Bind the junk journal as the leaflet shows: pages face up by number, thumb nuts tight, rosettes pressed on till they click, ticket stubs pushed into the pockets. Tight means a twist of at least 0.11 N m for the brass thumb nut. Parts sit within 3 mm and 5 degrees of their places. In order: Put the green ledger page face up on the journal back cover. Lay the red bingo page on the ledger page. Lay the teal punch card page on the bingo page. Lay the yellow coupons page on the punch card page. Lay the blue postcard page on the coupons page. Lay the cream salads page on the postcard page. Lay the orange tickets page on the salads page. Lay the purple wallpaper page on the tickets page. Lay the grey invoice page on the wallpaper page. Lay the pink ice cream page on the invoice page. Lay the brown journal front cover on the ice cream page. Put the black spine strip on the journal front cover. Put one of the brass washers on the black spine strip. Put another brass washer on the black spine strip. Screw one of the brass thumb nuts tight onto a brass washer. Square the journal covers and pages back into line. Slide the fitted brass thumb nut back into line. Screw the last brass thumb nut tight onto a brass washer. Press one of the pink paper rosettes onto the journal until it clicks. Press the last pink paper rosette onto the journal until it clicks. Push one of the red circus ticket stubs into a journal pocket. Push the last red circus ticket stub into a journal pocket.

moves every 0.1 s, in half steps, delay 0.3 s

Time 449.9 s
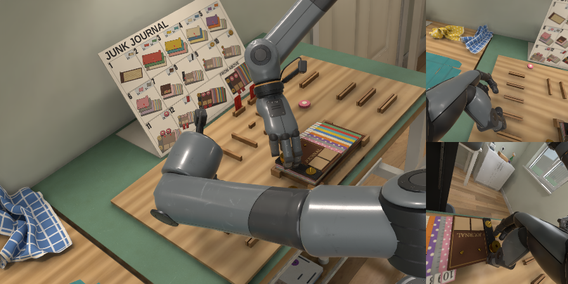C537 R519677462501600500534500406042t517518624i526576625m506576624r487540566e576595518 L475660418545577546589460480018t517478607i526430609m506456575r487460567e542597334

R499500498502396499500
R499498498502396499500e478508415
R500498500503396501500
R500498500503396501500
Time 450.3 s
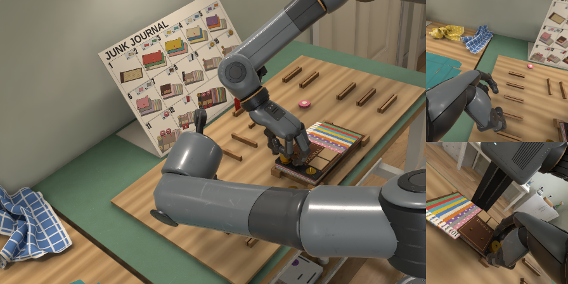C537 R519677463501600500594500465042t517518624i526576625m506576624r487540566e568602502 L475660418545577546589460480018t517478607i526430609m506456575r487460567e541597334

R499500498502396499500
R499498498502396499500e505472472
R499498498501398502500
R499498498501398502500e511458502
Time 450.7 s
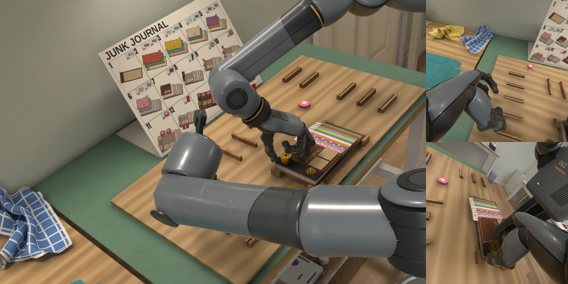C537 R519677463500600501595500531042t517518624i526576625m506576624r487540566e566599489 L475660418545576546589460480018t517478607i526430609m506456575r487460567e541596334

R499498498500396500500e513458515
R499498498500396500500
R499498498501398502500
R501500497501400502500
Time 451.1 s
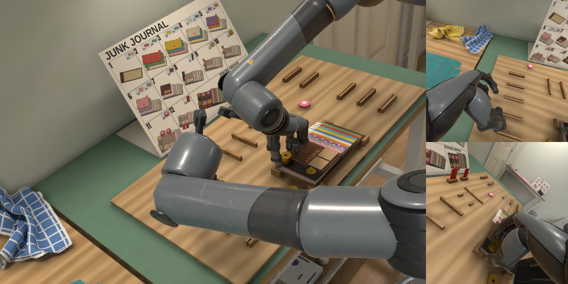C537 R518677464499600500546500589042t517518624i526576625m506576624r487540566e568591489 L475660418545576546589460480018t517478607i526430609m506456575r487460567e541596334

R501498497500400500500
R502498499500398500500
R502500499500398500500
R502500499500400500500
